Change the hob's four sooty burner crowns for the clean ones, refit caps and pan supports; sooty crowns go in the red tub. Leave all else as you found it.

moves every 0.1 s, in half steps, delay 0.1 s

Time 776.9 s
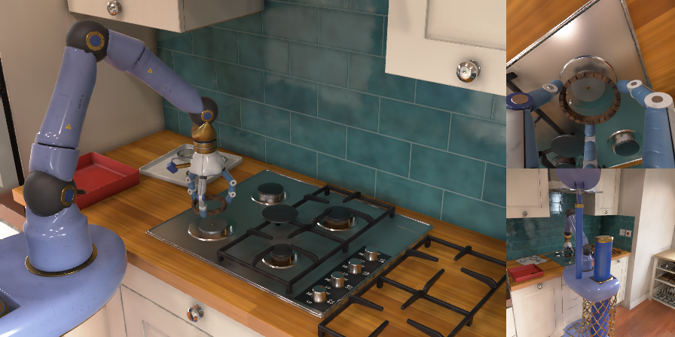C525 R464702635500600500519500598088t500446647i545525647m455525647e408588609

R419500551500496500500
R413500554i490493499
R409500554
R409500554500498502500
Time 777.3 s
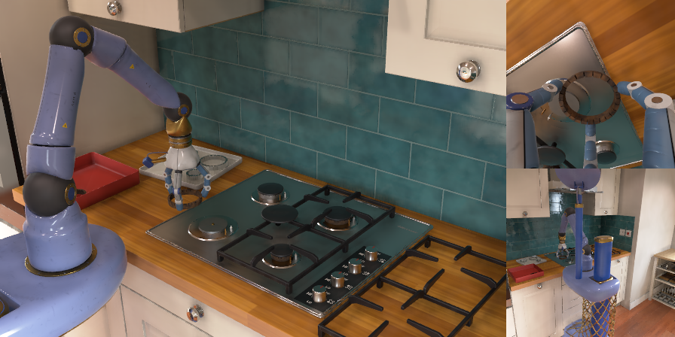C525 R447702646501600500518500598088t500446647i544526647m457525647e399585608

R409500552500496502500e457498506
R409500552500496502500t500507500i491493499m508494499
R409500554500496500500
R409498556500496500500
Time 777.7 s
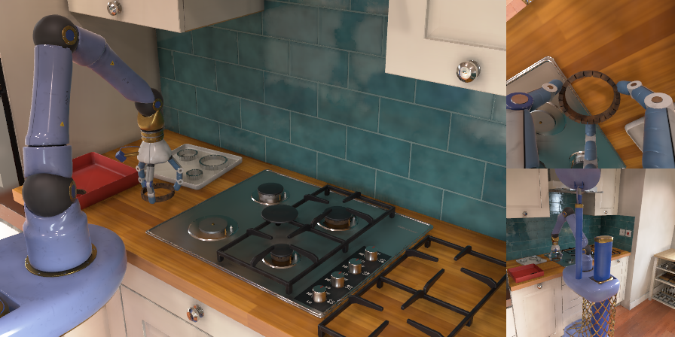C525 R427702657500600499516501599088t500445647i544526647m457525647e390585609

R409498556
R409498554502496502500
R407498554
R409498552500496502500i492492499
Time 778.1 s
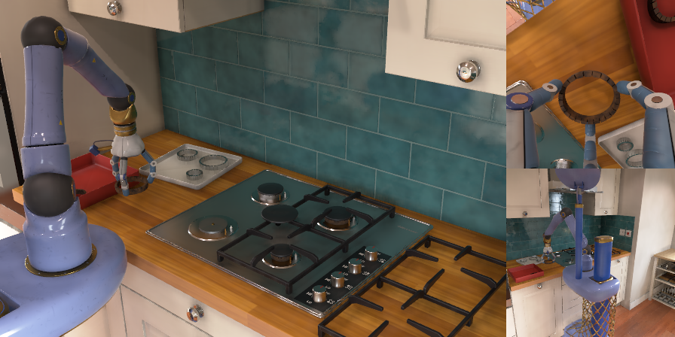C525 R407702668500600500513500599088t500445647i544526647m457524647e383586612

R411498554
R411498556
R409496556502496500500e458520524
R411498554e456522524
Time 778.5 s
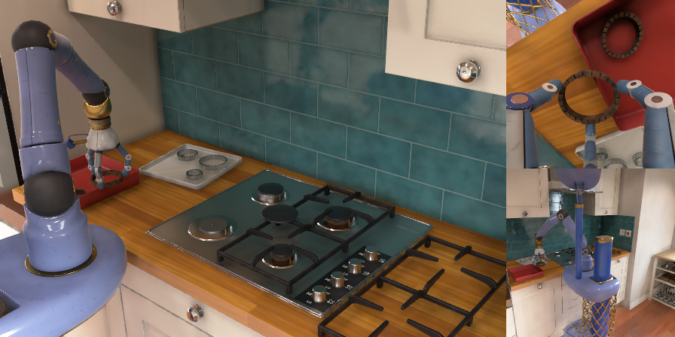C525 R388701680500600499511501599088t500445647i544525647m457524647e376589616

R411502554502496502500
R411502552
R411500552502496500500
R415500549m507494499
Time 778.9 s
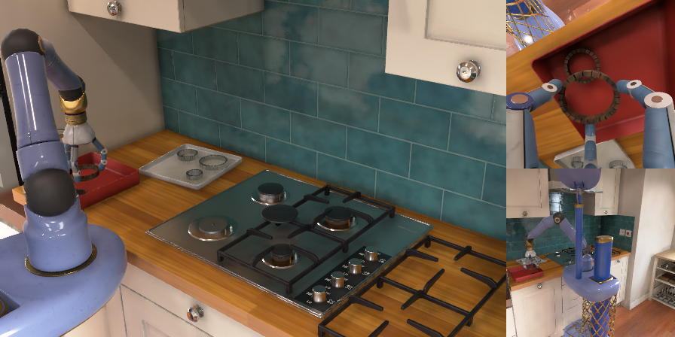C525 R369702691500600499509501600088t500445647i545524647m457524647e367594622

R422500545
R443500535500498502500
R464500523
R483500511
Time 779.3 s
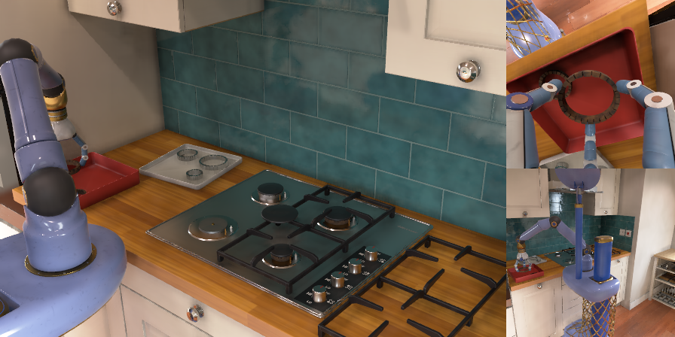C525 R354702700500600499507501600088t500445647i545524647m457524647e360601627

hold
R500498500
R502498500502500500500
Rt500509499i492492499m506494499
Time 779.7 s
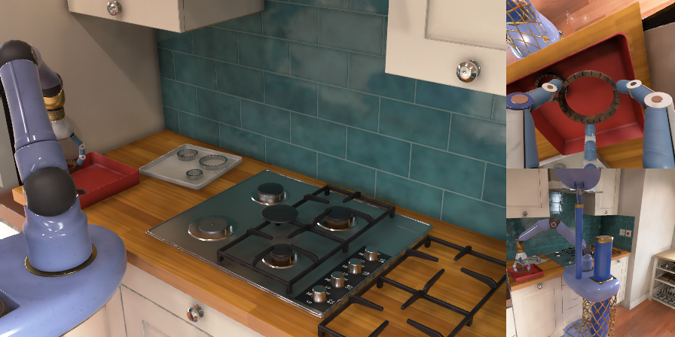C525 R352702701500600499507501600088t500445647i545524647m457524647e359602628

hold
hold
R502524502
R502548502t500507500i490495499m508495499
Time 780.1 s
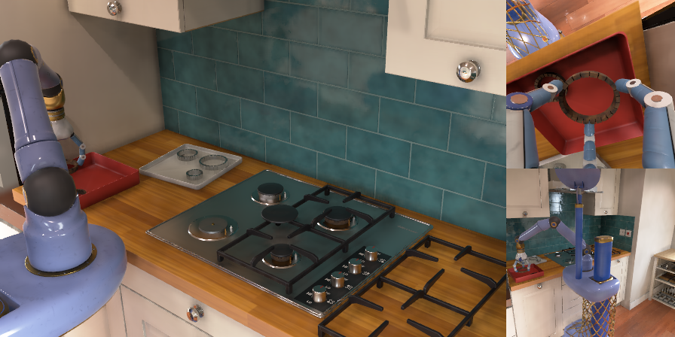C525 R352702701500600500507500600087t500446646i545522647m456523646e359602628

R502560502
R500556502e488526519
R500544500
R500530500
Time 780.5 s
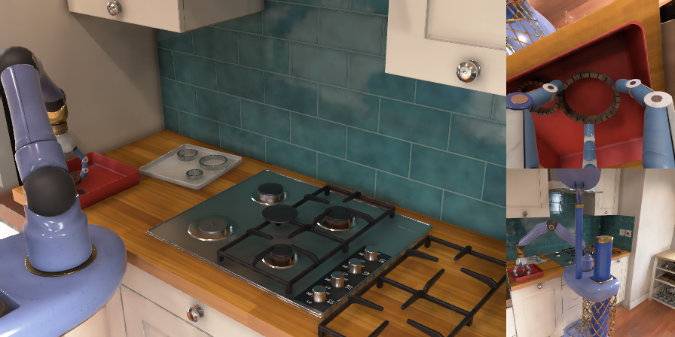C525 R353714701500600499507501600086t500446647i545523646m456523646e358607632

R502514500
Rt500505500i492496500m506497500
Rt500502500i497499500m502499500
Rt500499500i501500500m499500500
Rt500499500i501500500m499500500
Rt500498500i502501500m498501500
Rt500497500i502501500m498501500
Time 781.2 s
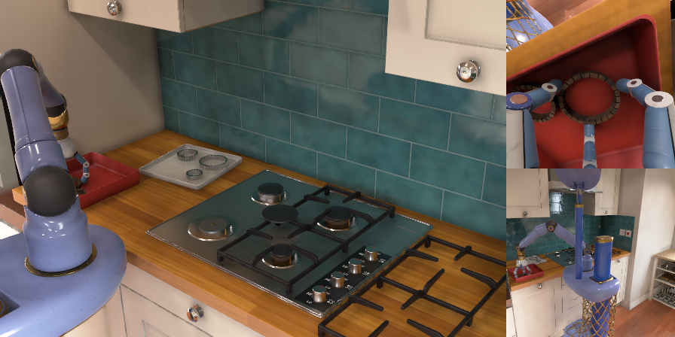C525 R353717701500600500507500600091t500444647i547524647m454523646e357609634

Rt500496500i503502500m497502500
Rt500498500i503503500m495504500
Ri502503500m497504500
Rt500501500i501503500
hold
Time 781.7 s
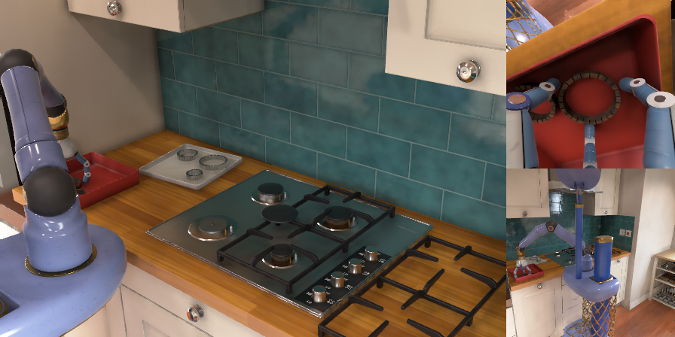C525 R353717701500600500507500600099t500442647i550528647m450528647e357609634

Rm500501500
Ri500501500
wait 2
R500474500
R502444500
R512420503
R529414509t500497500i502501500m497502500
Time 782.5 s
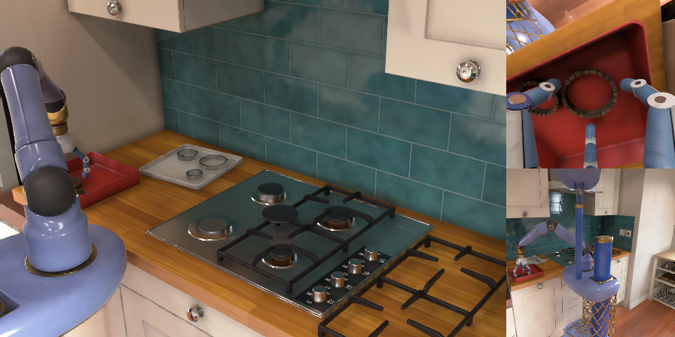C525 R353712701500600500507500600099t500442647i550529647m451528647e358606632

R561440518503498494500t500492500i507504500m493505500
R588470526505496490500t500492500i507504500m493504500
R602490531505496488500m495503500
R605496534505496488500
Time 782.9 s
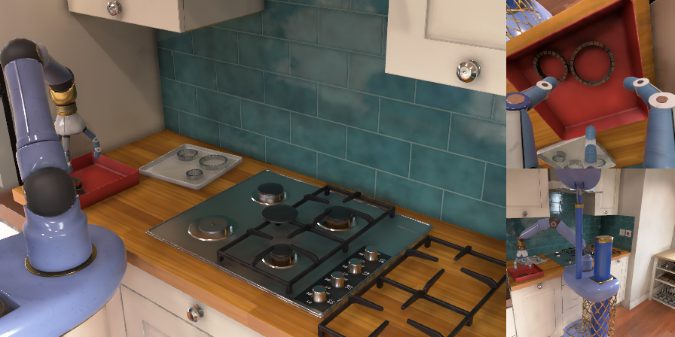C525 R365699705503600502505498600112t500436647i555532647m445532647e363602629

R605496534505496488500i501501500e522512520
R602496531507498489500e522514520
R600498531507498489500
R602500529507498489500
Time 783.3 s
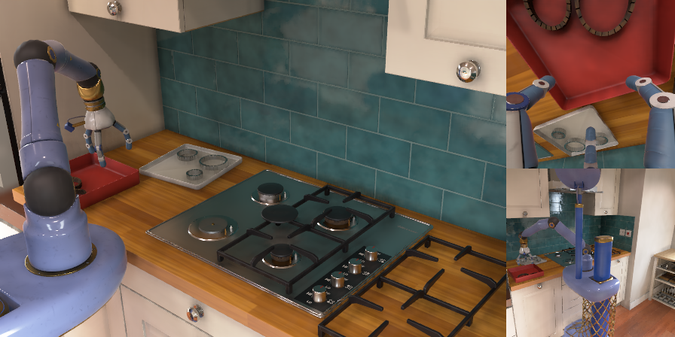C525 R387698713511599506503493600116t500434647i557533647m443533647e369604634

R604500531507496489500
R602500531507496489500
R601502533507496489500
R599502533507496489500
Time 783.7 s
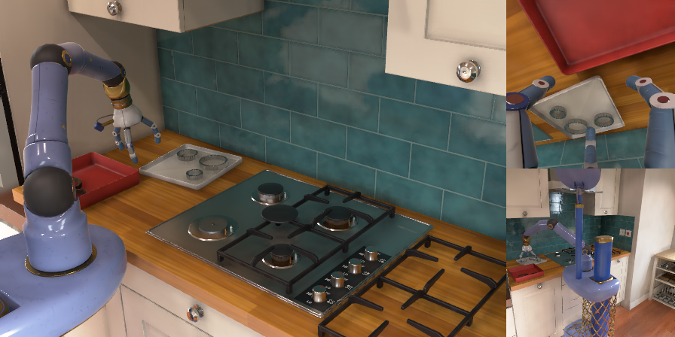C525 R409698719518598511500489599116t500434647i557533647m443533647e377608639

R598502529507498489500
R598502527507498489500
R600500531507496489500
R601500533507496489500
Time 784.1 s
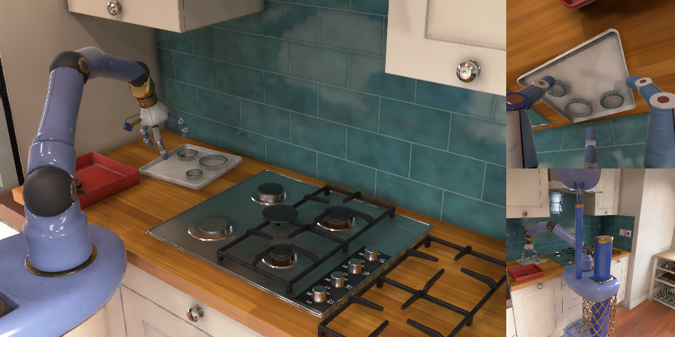C525 R430698726525596515496485599116t500434647i557533647m443533647e386614644

R603500533507496489500
R602500531507496489500
R592500530507498491500
R582500527507498491500
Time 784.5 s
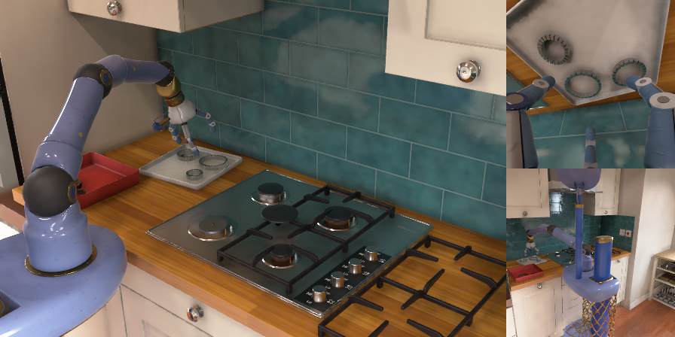C525 R452698733532593520492482598116t500434647i557533647m443533647e398624648

R566500522507498493500
R545500514505498494500
R521498508
hold
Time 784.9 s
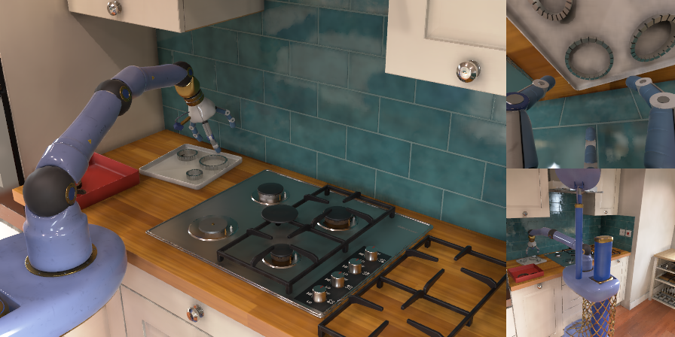C525 R466698738536590523490479597116t500434647i557533647m443533647e408635650

hold
R500500500
hold
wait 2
R500522500
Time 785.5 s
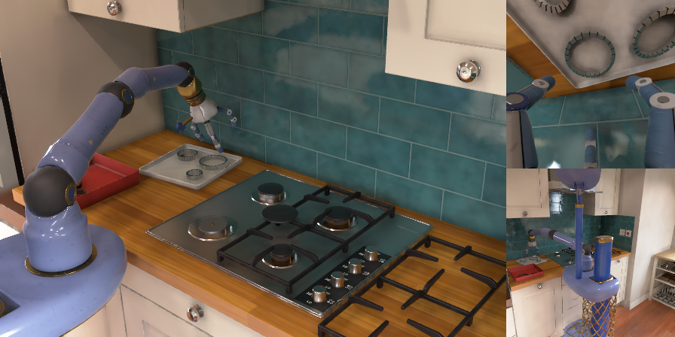C525 R467698739537590524490479597116t500434647i557533647m443533647e409636650

R502548500
R502562498
R500558498
R498544498
